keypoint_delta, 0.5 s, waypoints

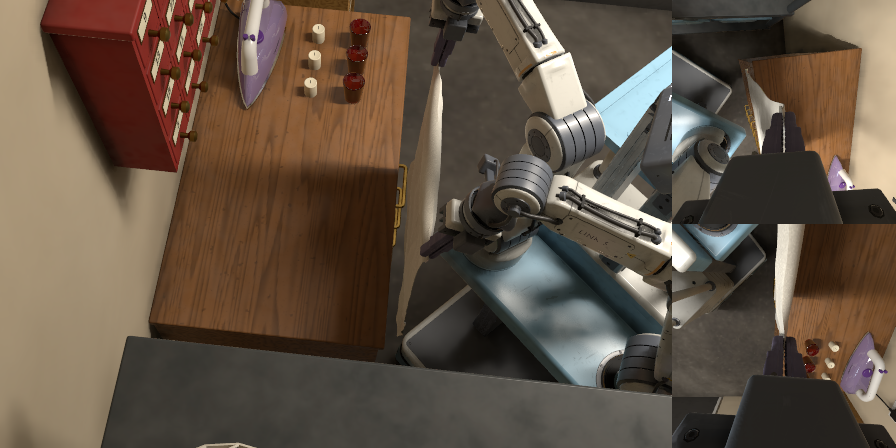R 208 1048 828, -8 100 0, -99 -8 11, 2. L 172 1050 459, -35 94 4, -93 -35 10, 2. Camera 1440, 2 90 43, 100 -2 0

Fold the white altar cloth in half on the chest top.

R499543500502499502510500501 L498542501509504499501500500
